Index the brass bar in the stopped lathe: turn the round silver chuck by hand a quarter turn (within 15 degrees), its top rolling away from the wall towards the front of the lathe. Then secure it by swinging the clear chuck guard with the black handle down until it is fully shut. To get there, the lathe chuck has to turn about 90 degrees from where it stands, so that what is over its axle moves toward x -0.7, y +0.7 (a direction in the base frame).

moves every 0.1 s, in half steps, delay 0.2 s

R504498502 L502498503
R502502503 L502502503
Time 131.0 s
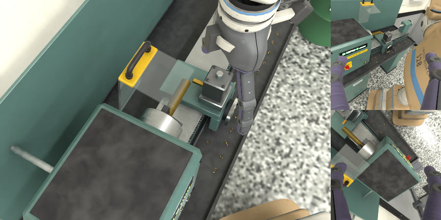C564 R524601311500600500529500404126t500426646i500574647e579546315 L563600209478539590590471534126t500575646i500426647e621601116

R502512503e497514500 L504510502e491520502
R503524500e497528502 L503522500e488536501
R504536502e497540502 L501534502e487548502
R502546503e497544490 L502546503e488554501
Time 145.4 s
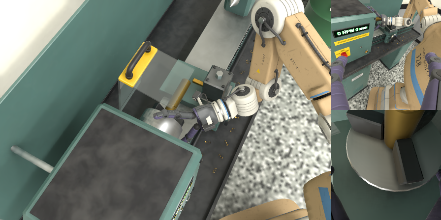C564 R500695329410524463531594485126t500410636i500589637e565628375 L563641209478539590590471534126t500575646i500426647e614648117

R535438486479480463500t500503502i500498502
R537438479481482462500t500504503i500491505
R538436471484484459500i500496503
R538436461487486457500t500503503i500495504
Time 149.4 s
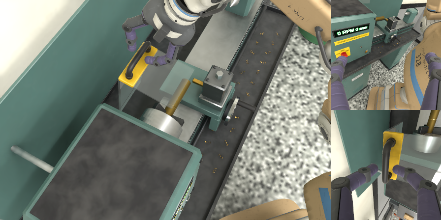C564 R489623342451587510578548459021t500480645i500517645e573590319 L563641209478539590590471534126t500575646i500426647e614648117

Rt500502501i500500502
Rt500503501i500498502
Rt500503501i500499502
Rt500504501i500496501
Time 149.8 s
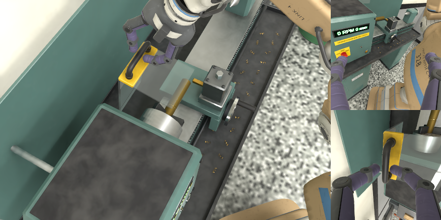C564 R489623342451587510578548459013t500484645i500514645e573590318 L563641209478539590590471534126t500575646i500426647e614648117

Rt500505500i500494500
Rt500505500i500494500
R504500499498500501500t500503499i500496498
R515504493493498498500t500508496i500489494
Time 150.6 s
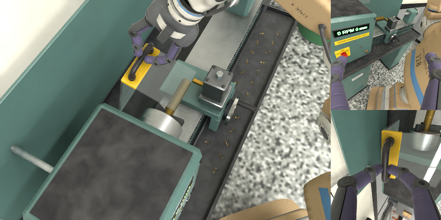C564 R493624340453588504579544458004t500487646i500508645e576588320 L563641209478539590590471534126t500575646i500426647e614648117

R571548468472492489500t500509497i500491497e528492491
R570560469473494491500t500505498i500496499e519494473
R567568472476494491500e513498465
R559574475478496491500e509500463
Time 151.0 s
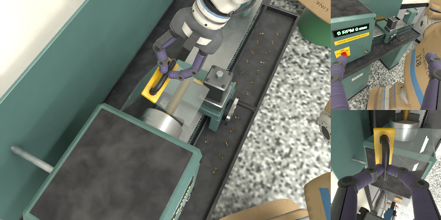C564 R507632333459590485584531456002t500490645i500508646e583586318 L564641209478539590590471534126t500575646i500426647e614648117

R551578478482496493500t500502499i500492497e507500462
R547582482486498498500t500501500e498502461
R542586483490498500500i500490496e490508460
R536592488e478512461
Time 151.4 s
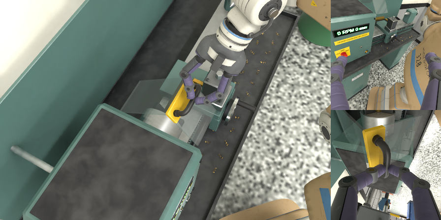C564 R519647327463588471587521455002t500492644i500511647e585586310 L563641209478539590590471534126t500575646i500426647e614648117

R528592491498500501500
R519586495501500504500i500493497
R514578499502500506500t500501500
R508566501504500505500
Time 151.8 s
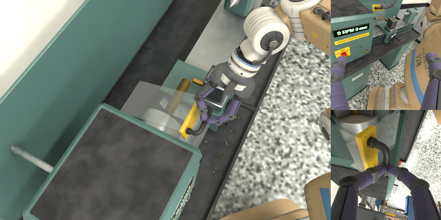C564 R525666323462586467587521454000t500492644i500508646e580589303 L563641209478539590590471534126t500575646i500426647e614648117

R505554504505500504500
R502536503505500504500i500494498
R502522503t500502500
R502512503503502500500
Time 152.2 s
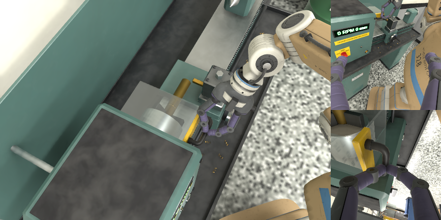C564 R526679323459586469586525455000t500492644i500507645e574591302 L563641209478539590590471534126t500575646i500426647e614648117

hold
hold
R501510504499500498500
hold
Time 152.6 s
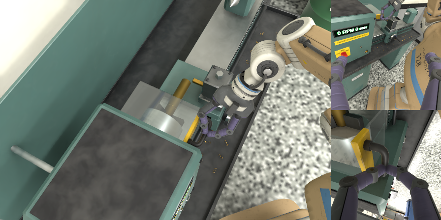C564 R527679323457585470585527455000t500492644i500506645e574591302 L564641209478539590590471534126t500575646i500426647e614648117

hold
R506494508t500502500i500496499
R511476514t500501500i500499500
R511454522500502497500t500499500i500501500e537488499
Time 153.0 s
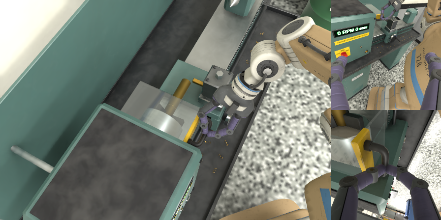C564 R527679323457585470585527455000t500492645i500506645e575591302 L563641209478539590590471534126t500575646i500426647e613648117

R512436526503502498500t500495500i500506500e543486500
R511420532505502496500t500482501i500518501e544486504
R509412536506500495500t500492501i500508501e540486513
R508412537505502494500t500485501i500516501
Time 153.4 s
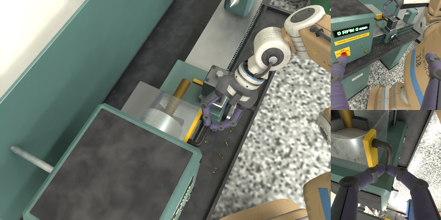C564 R528669328458586472585526455003t500489645i500509645e583588302 L563641209478539590590471534126t500575646i500426647e614648117

R506416538505502494500t500495500i500506500
R506430531504502495500t500484500i500517500e508494524
R504448522502500496500t500476500i500525500e495498519
R501474512t500467500i500535500e491500512
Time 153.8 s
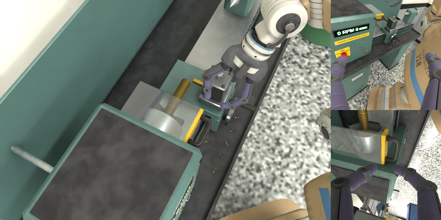C564 R530652335462589476586525455032t500474646i500523647e589586307 L563641209478539590590471534126t500575646i500426647e614648117

R501490504500500500500t500469500i500536500
hold
Rt500488499i500513499
Rt500494499
